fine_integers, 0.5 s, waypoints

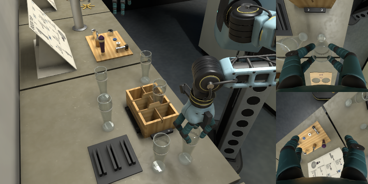R 558 -55 1083, 0 0 -100, 0 100 0, 112, tips 19 -66 131, 19 66 131, -19 66 131, -19 -66 131. L 192 517 949, -1 -1 -100, -83 -56 1, 32, tips 19 23 131, 19 -25 131, -19 -24 131, -19 22 131. Camera 265 959 1486, 16 -73 -67, -98 -21 0
55753,-5455,108266,4,-31395,42,11170,1857,-6587,13115,1857,6572,13121,-1857,6570,13121,-1857,-6571,13121,19188,51674,94895,27646,-14677,-26,3211,1862,2344,13070,1857,-2487,13092,-1857,-2391,13083,-1857,2241,13059

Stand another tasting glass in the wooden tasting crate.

55751,-5474,108271,-22,-31394,33,11170,1857,-6583,13116,1857,6567,13123,-1857,6567,13123,-1857,-6567,13123,19234,51646,99905,27646,-14675,-25,1711,1862,1615,12865,1857,-1182,12708,-1857,-1125,12708,-1857,1163,12694
